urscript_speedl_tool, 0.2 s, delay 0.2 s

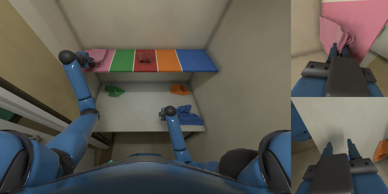R 143 764 349, -5 95 30, 1 -30 95, 50. L -388 421 619, 0 62 79, 0 79 -62, 20. Base. Head 0 54. Camera 1697, 0 81 58, 100 0 0

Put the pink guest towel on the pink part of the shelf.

speedl(in_tool([0.000, 0.000, 0.000, 0.00, 0.00, 0.00]), a=5) # right
rq_move(119) # right
speedl(in_tool([0.000, -0.003, 0.001, 0.00, 0.00, 0.00]), a=5) # left
rq_move(162) # left
set_base([0.000, 0.000, 0.00])
set_head([0.00, 0.00])
